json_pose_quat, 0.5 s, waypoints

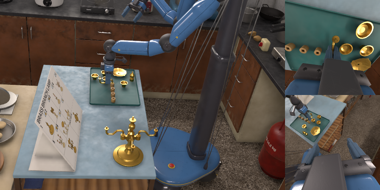R 417 -363 264, 55 50 -67, 67 -74 0, 94. L 550 64 41, 0 0 -100, 1 -100 0, 7. Base. Camera 640 1757 1126, -15 -81 -56, -99 10 12
{"right": {"position": [0.417, -0.363, 0.264], "rotation": [0.146, -0.852, -0.329, -0.381], "gripper": 0.094}, "left": {"position": [0.550, 0.064, 0.041], "rotation": [0.001, 1.000, 0.006, 0.002], "gripper": 0.007}, "base": [0.000, 0.000, 0.000]}

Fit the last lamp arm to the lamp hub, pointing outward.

{"left": {"position": [0.547, 0.084, 0.084], "rotation": [0.001, 1.000, -0.027, 0.002], "gripper": 0.005}}
